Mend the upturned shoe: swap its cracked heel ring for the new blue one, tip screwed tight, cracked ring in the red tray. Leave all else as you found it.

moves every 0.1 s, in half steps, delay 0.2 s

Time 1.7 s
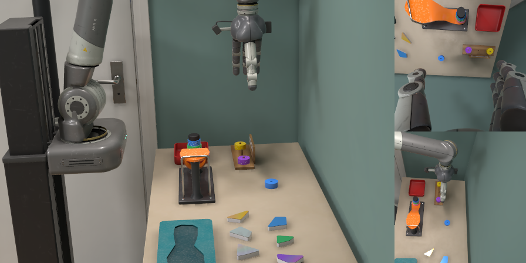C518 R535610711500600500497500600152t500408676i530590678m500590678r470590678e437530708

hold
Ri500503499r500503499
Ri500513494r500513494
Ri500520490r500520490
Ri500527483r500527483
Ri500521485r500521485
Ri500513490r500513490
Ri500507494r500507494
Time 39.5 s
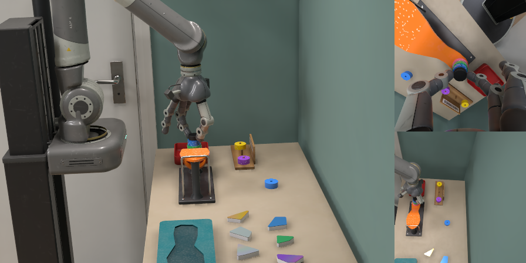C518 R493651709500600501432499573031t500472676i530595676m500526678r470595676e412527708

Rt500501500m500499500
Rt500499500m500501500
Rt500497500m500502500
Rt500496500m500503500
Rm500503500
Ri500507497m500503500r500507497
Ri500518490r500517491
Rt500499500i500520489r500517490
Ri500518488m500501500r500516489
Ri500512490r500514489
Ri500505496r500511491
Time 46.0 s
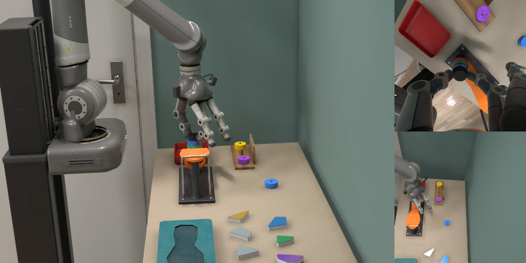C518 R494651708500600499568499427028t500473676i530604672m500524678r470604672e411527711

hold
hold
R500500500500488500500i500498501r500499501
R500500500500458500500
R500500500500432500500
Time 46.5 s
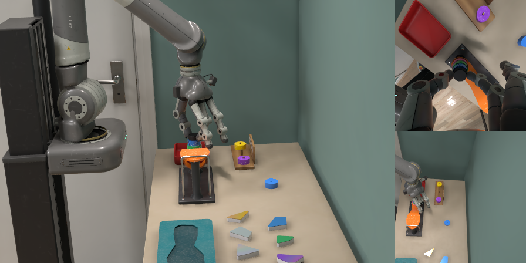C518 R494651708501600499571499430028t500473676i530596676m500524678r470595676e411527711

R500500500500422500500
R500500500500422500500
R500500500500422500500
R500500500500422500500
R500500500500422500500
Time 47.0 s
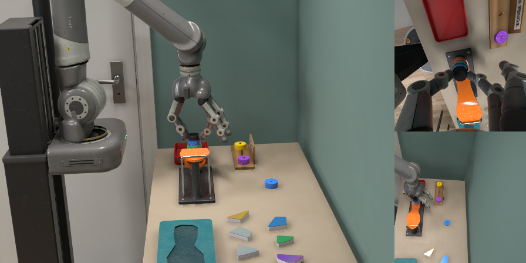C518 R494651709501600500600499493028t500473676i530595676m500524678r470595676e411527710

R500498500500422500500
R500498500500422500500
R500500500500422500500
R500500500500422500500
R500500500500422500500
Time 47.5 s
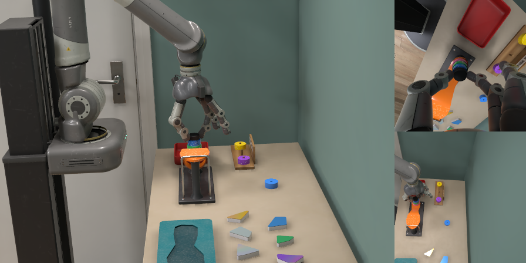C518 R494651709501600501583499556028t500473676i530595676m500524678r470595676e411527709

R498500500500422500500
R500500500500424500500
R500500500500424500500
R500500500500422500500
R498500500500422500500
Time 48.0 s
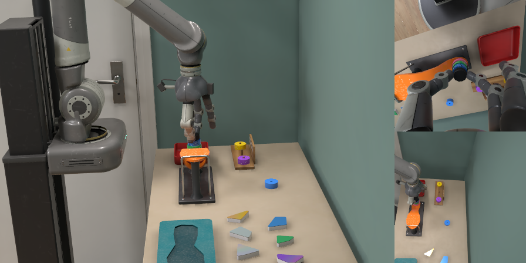C518 R493651709500600501515499599027t500473676i530595676m500524678r470595676e412527708

R498500500500422500500
R500500500500422500500
R500500500500422500500
R500500500500436500500
R500500500500466500500
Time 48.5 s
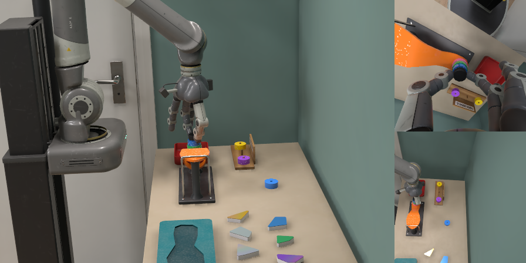C518 R493651709499600501443499582027t500473676i530595676m500524678r470595676e412527708

hold
hold
R500500500500500500500
hold
R500498500
hold
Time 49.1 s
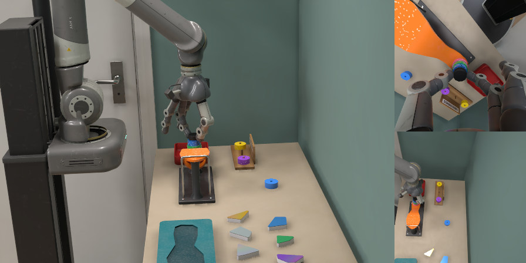C518 R493651709499600501431499573028t500473676i530595676m500524678r470595676e412527707

R500498500
R500496500
hold
R500500500
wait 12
R500500500
hold
hold
hold
Rt500505498m500491497
Rt500502499m500497499
Rt500499500m500501500
Rt500498500m500502500
Rt500497500m500503500
Rt500496500m500504500
Ri500502499m500504500r500502499
Ri500515492r500516492
Ri500517491r500520488
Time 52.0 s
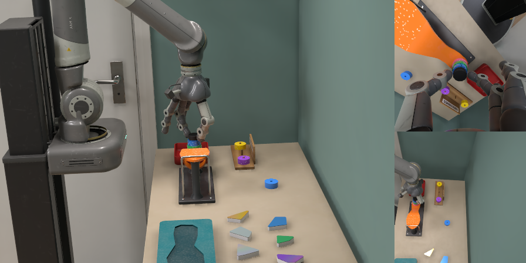C518 R493651709499600501431499573037t500468676i530595676m500529678r470595676e412527707

Ri500516490r500520487
Ri500515489r500514489
Ri500512490r500510492
Ri500509493
Rr500505496
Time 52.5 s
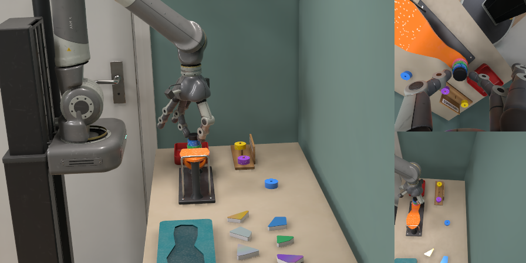C518 R493651709499600501431499573039t500467676i530618663m500530678r470620661e412527707

R500500500500506500500
R500500500500528500500
R500500500500550500500
R500500500500560500500
R500500498500562500500
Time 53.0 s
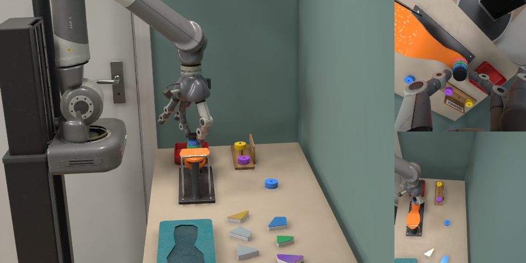C518 R493651709499600501448499585039t500467676i530624657m500530678r470624657e412527708

R500500498500560500500
R500500500500560500500i500500499
R500500500500560500500
R500500500500560500500i500502498
R500500500500560500500
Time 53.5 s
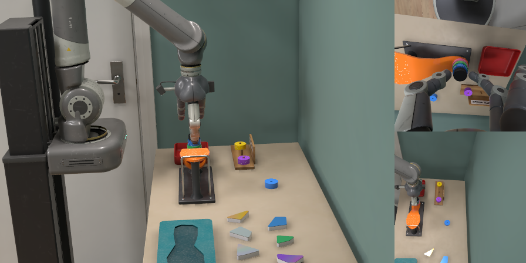C518 R493651709500600501504499600039t500467676i530621660m500530678r470624657e412527708

R498500500500560500500
R498500500500558500500
R500500500500558500500
R500500500500560500500
R500500500502560500500
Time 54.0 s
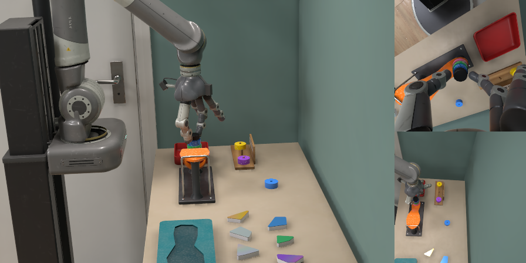C518 R494651709501600501558499582039t500467676i530623658m500530678r470624657e411527709

R500498498502560500500
R500498500500560500500
R500500502500560500500
R500500500500560500500
R500500498500560500500
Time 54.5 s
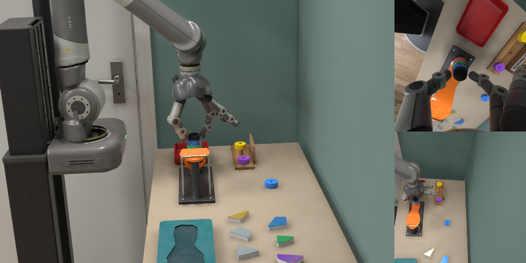C518 R494651709501600501593499536039t500467676i530623658m500530678r470624657e411527709

R500500500500560500500
R500500502500560500500
R500500500500560500500
R500500500500560500500
R500500500500560500500
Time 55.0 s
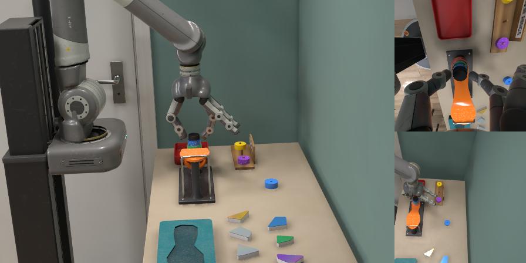C518 R494651709501600500598499479039t500467676i530623658m500530678r470624657e411527710

R500500500500558500500
R500500502500558500500
R500500502500554500500
R500500500502532500500
R500500500502510500500
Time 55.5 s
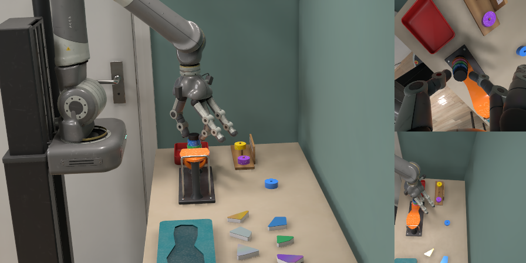C518 R494651709501600499572499430039t500467676i530623658m500530678r470624657e411527711

hold
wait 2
R498500498
hold
hold
Rt500501500i500502498m500499500
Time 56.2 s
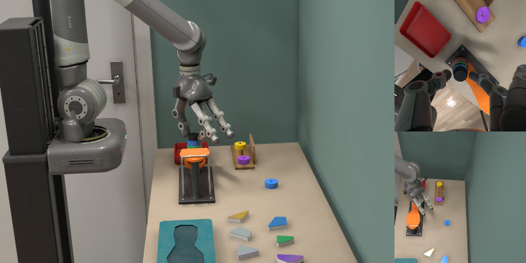C518 R494651709501600500568499427039t500467676i530623658m500530678r470624657e410527711

Rt500505500m500494500
hold
Rt500505500i500502498m500494500
Rt500505500m500499500
Rt500502500
Rt500502499i500502498m500494498r500499501
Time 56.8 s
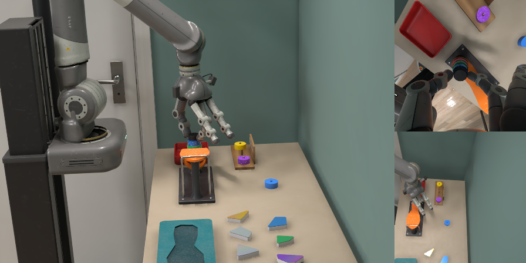C518 R494651709501600500568499427030t500473676i530622660m500526679r470624657e410527711

Rt500505498i500499501m500489497r500496504
Rt500507497i500495504m500486495r500493506
Ri500492506m500487496r500491508
Rt500507498i500491507m500487496r500491507
Ri500492506r500493505
Ri500492505r500494504
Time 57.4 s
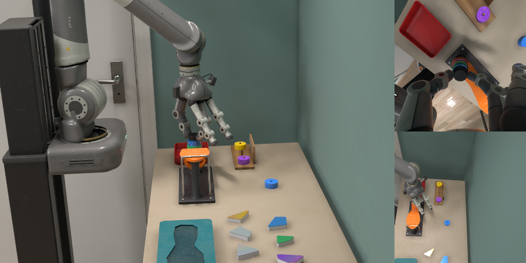C518 R494651708501600500568499427028t500473675i530614666m500524678r470614666e411527711

Ri500497502r500495503
Ri500497502r500495503
Ri500496502r500495503
Ri500497502r500495503
hold
Ri500498501r500497502
Ri500499500
hold
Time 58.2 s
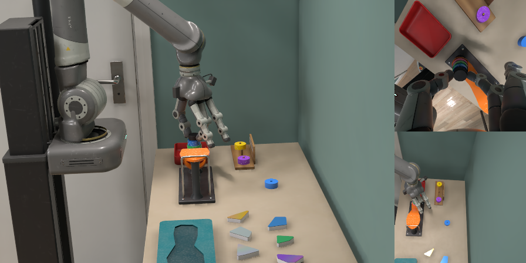C518 R494651708501600500568499427028t500473675i530603673m500524678r470602674e411527711

R500500500500480500500i500498501r500500499
R500498500500448500500i500496502r500501499
R500498500500426500500r500499500
R500500500500422500500i500497501r500496502
R500500500500422500500i500497501
R500498500500422500500i500497501
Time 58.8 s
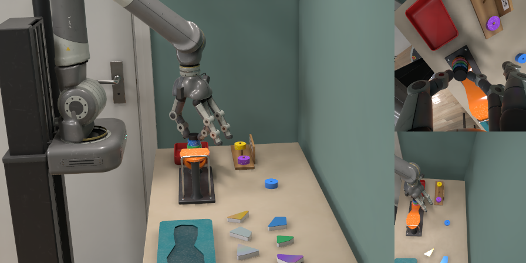C518 R494651709501600500589499454028t500473675i530600674m500524678r470601674e411527710

R500498500500422500500i500496501r500498501
R500500500500422500500
R500500500500422500500
R500498500500424498500
R500498500500424498500
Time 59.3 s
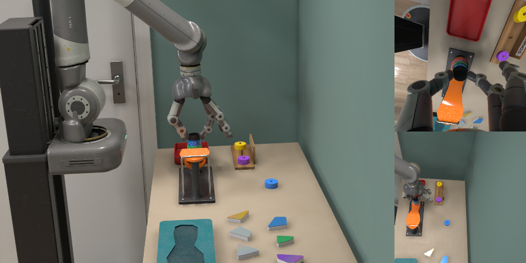C518 R494651709501600501594499534028t500473676i530594676m500524678r470597676e411527709

R500500500500422500500
R500500500500422500500
R500498500500422500500
R500498500500422500500
R500500500500422500500
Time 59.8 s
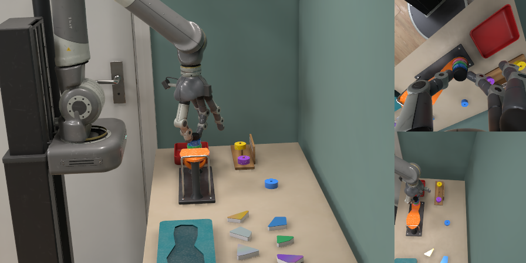C518 R494651709501600502546498589028t500473676i530594676m500524678r470597676e411527708

R500500500500422500500
R500500500500422498500
R500498502500422498500
R500498500500424500500
R500500500500424500500
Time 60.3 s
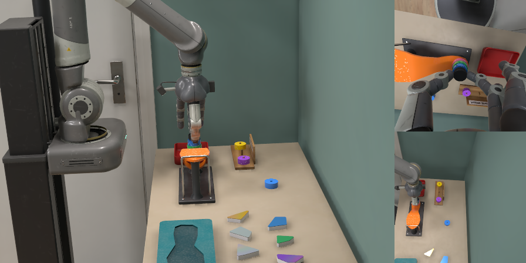C518 R493651709500600502473498596028t500473676i530594676m500524678r470597676e412527707

R500500500500442500500
hold
R500500500500496500500
hold
hold
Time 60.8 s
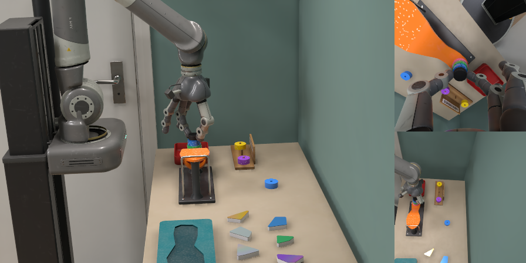C518 R493651709499600501432498573028t500473676i530594676m500524678r470597676e412527707

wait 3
R498498500
R498496500
hold
R500500500
hold
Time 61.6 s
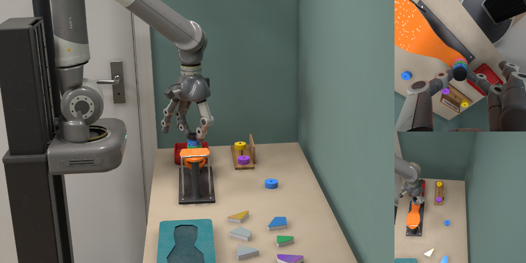C518 R493651709499600501432498573028t500473676i530594676m500524678r470597676e412527707

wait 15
Rt500504499m500494498
Rt500499500m500499500
Rt500498500m500501500
R500500500t500497500m500503500
Rt500497500m500504500
Rt500496500i500502499m500505500r500502499
Rt500498500i500513493r500514492
Ri500517491r500520488
Ri500521488r500520487
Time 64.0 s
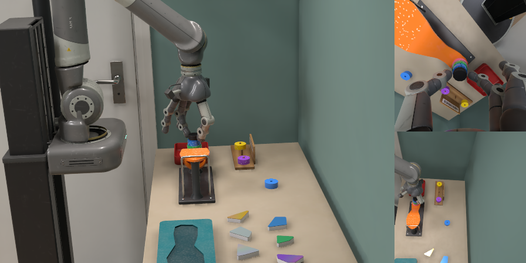C518 R493651709499600501432498573039t500468676i530598674m500530678r470601674e412527707

hold
Ri500511491r500506495
Ri500507494r500505496
Rr500505496
hold
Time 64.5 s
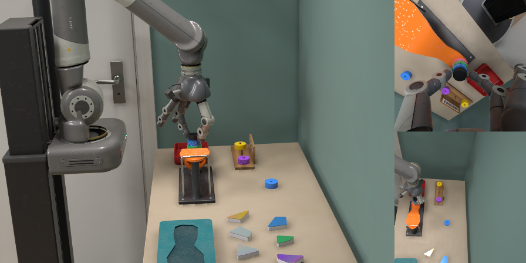C518 R493651709499600501432498573040t500468676i530620661m500531678r470620661e412527707

R500500500500514500500i500501499r500502498
R500500500500538500500r500502498
R500500500500556500500
R500500498500560500500r500503497
R500500498500560500500
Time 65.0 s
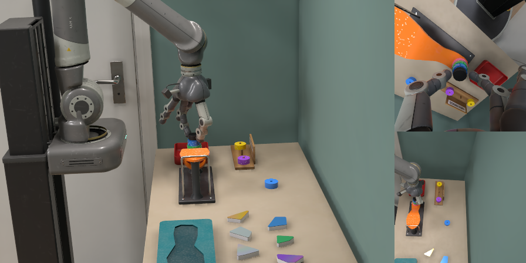C518 R493651709500600502452498588040t500468676i530624657m500531678r470622659e412527707

R498500500500560500500
R498500500500560500500r500504496
R500500500500560500500
R500500500500560500500
R500500500500560500500
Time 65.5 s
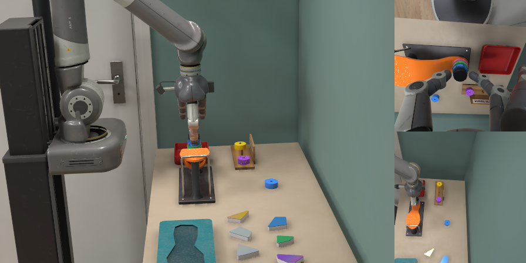C518 R493651709501600501508499600040t500468676i530624657m500531678r470622659e411527708

R500498500500560500500
R500500500500560500500
R500500500500560500500
R500500500502560500500
R500500500502560500500
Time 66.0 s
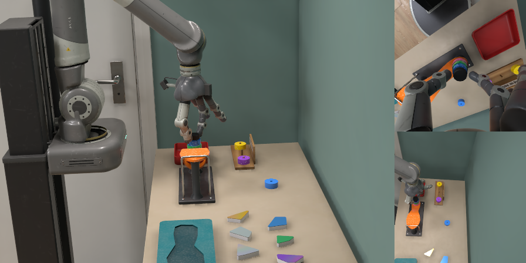C518 R494651709501600501562499579040t500468676i530624657m500531678r470622659e411527708

R500500500500560500500
R500500500500560500500
R500500500500560500500
R498500500500558500500
R500500500500558500500
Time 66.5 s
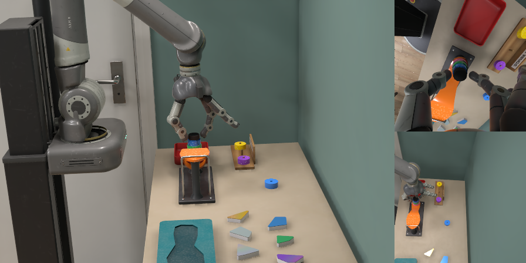C518 R494651709502600500595498531040t500468676i530624657m500531678r470622659e411527709

R500500502500560500500
R500500502500560500500
R500500500500560500500
R500500498500560500500
R500500500500560500500
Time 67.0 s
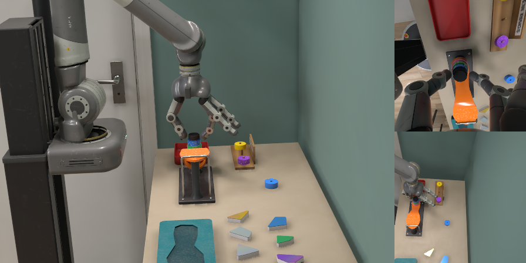C518 R494651709501600499597498474040t500468676i530624657m500531678r470622659e410527710

R498500500500560500500
R498498500502560500500
R500500500502546500500
R502500500500520500500
hold
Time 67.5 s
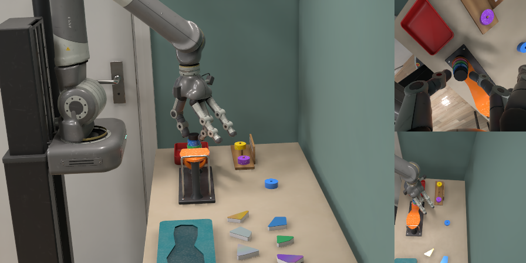C518 R494651709501600500570499428040t500468676i530624657m500531678r470622659e410527710

R500500500500500500500
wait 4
Rt500505500m500494500r500503498
hold
Rt500505500m500494500
Rt500505500m500494500
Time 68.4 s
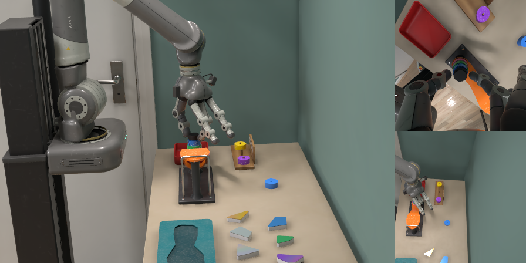C518 R494651709501600499568499427035t500470676i530624657m500528678r470623658e411527710

Rt500501500m500498500
Rt500503499i500499501m500494498r500499501
Rt500506498i500494505m500490496r500494506
Rt500508497i500493506m500487495r500493506
Ri500492506r500492506
Rt500508498i500492506m500487496r500492506
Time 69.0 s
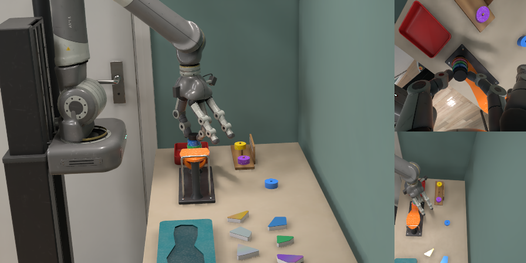C518 R494651709501600499568499427028t500473676i530621660m500524678r470621660e411527710

Ri500492506r500492506
Ri500492505r500492505
Ri500492505r500492505
Ri500492505r500492505
Ri500492505r500492505
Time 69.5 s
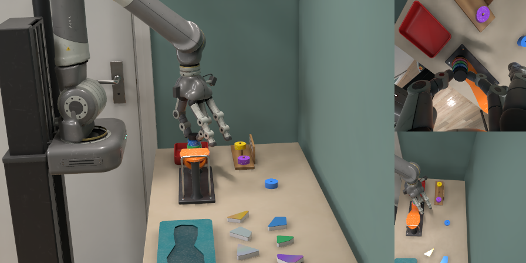C518 R494651709501600499568499427027t500474676i530608669m500524678r470607670e411527710

Ri500492504r500493504
hold
Ri500495502
hold
Ri500497501r500498501
R500498500500482500500
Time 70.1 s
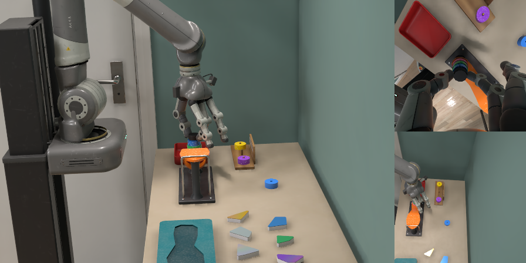C518 R494651709501600499568499427027t500474676i530596675m500524678r470599675e411527710

R500498500500450500500
R500498500500428500500
R500498500500422500500
R500500500500422500500
R500500500500422500500
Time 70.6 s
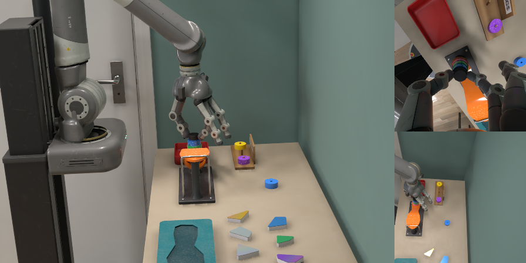C518 R494651709501600500594499466028t500473676i530594676m500524678r470597676e411527710

R500498500500422500500
R500498500500424498500
R500498500500422498500
R500498500500422500500
R500500500500422500500
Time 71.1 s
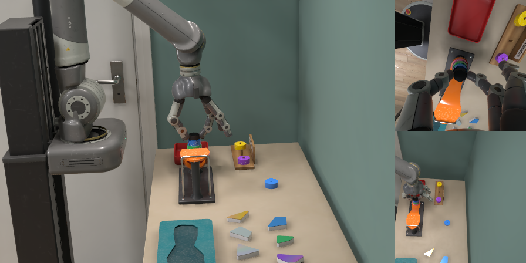C518 R494651709502600501592498539028t500473676i530594676m500524678r470597676e410527709

R500500500500422500500
R500498500500422500500
R500498500500422500500
R500500500500424500500
R500500500500424500500
